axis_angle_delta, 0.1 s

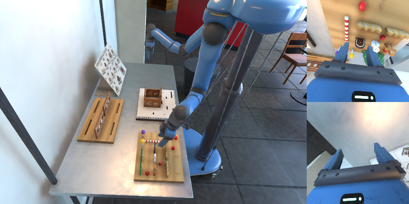R 584 -255 185, 0 0 -100, 0 100 0, 94. L 185 526 111, 31 10 -95, -36 93 -2, 54. Base. Camera 58 1104 872, 24 -72 -65, -93 -37 7

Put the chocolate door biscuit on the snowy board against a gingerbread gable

right position: 0.0 0.0 0.0
left position: -0.4 0.8 -1.4; rotation: 0.78 -0.51 0.35 1.2
base: 0.0 0.0 0.0
